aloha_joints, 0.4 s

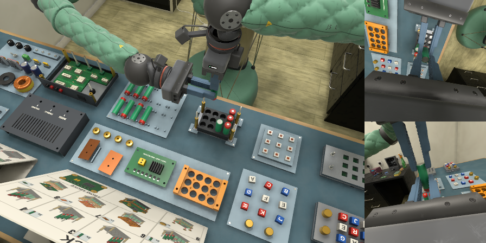R joints 83 37 -86 109 -10 19 -86, 721 130 156, -1 100 0, 100 1 1, 17. L joints 106 42 -87 107 105 -98 157, 721 137 198, 1 0 -100, -100 0 -1, 17. Torso joints 462. Base. Camera 1134 222 698, -47 -21 -86, -38 93 -1
[1.851, 0.729, -1.526, 1.871, 1.826, -1.717, 2.741, 0.15, 1.448, 0.649, -1.498, 1.901, -0.182, 0.338, -1.494, 0.15, 0.462, 0.000, 0.000, 0.000]

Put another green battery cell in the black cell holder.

[1.851, 0.728, -1.526, 1.871, 1.826, -1.717, 2.742, 0.00, 1.449, 0.649, -1.499, 1.901, -0.182, 0.338, -1.493, 0.29, 0.462, 0.000, 0.000, 0.000]
